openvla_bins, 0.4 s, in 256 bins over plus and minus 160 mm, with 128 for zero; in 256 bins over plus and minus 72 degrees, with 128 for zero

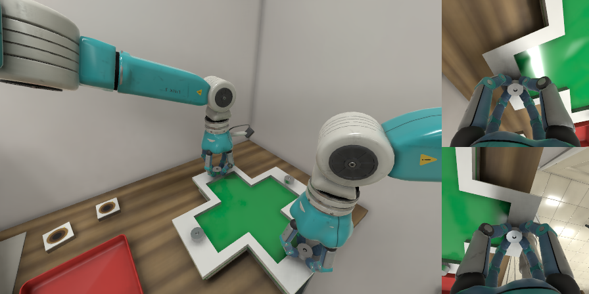R 151 183 325, 0 85 52, 5 52 -85, 22, tips 0 -18 123, 18 0 123, 0 18 123, -20 0 124. L -10 63 522, 0 85 52, 85 27 -45, 22, tips 0 17 124, 18 0 124, 0 -18 124, -18 0 124. Base. Head 22 31. Camera 398, 0 -85 -52

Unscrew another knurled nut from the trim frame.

128 128 128 128 61 87 10 128 135 124 119 128 123 128 117 122 142 128 122 128 128 128 128 61 87 9 128 120 123 116 128 120 128 141 120 140 128 121 128 128 128 128 128
